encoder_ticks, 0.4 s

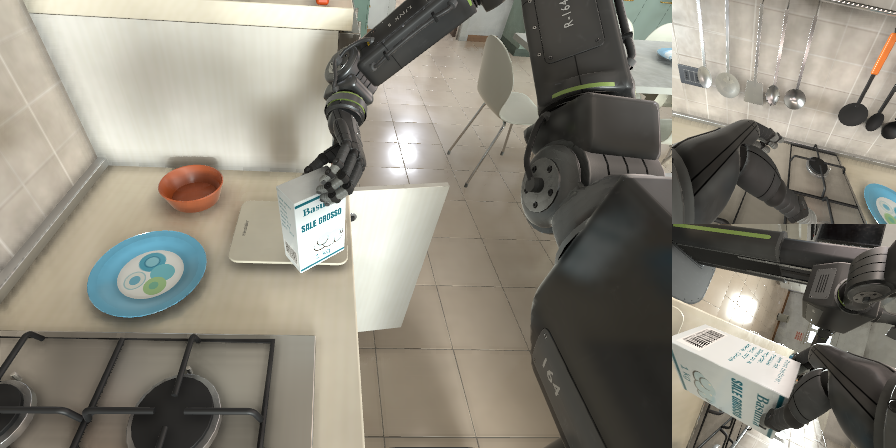R joints 4 129 -43 114 16 71 -20, 349 -342 557, 66 54 -52, -63 77 0, 44, tips 13 8 106, 17 65 105, 4 65 105, -9 61 102, -24 65 92. L joints 81 52 -70 132 42 -71 127, 514 69 617, 35 -71 -61, -90 -44 0, 81, tips 13 10 103, 18 -89 104, 3 -89 105, -11 -90 102, -24 -88 86. Torso joints 730. Camera 346 75 883, -5 -72 -69, -100 1 6
2099,3516,1561,3350,2226,2855,1822,44,13,8,106,17,65,105,4,65,105,-9,61,102,-24,65,92,2972,2634,1247,3550,2522,1236,3498,81,13,10,103,18,-89,104,3,-89,105,-11,-90,102,-24,-88,86,730

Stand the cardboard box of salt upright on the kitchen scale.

2052,3460,1587,3192,2275,2842,1877,29,12,43,98,17,43,100,4,52,101,-11,58,102,-24,65,92,2972,2637,1248,3553,2523,1237,3498,81,13,10,103,18,-89,104,3,-89,105,-11,-90,102,-24,-88,86,730
